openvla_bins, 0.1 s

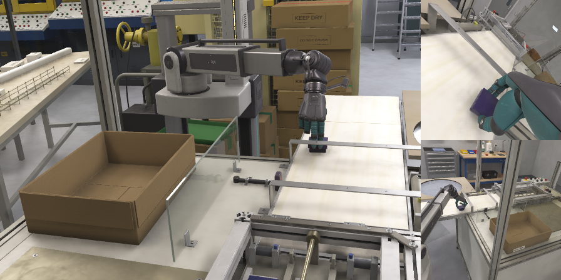R 315 0 1430, 5 92 39, -24 39 -89, 47, tips 16 15 122, 24 77 123, 7 77 122, -8 29 64, -17 31 57. Camera 574, -7 -93 -36

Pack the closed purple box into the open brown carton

127 123 127 128 128 128 90 128 128 128 128 128 128 128 128 128 128 128 128 128 128 128
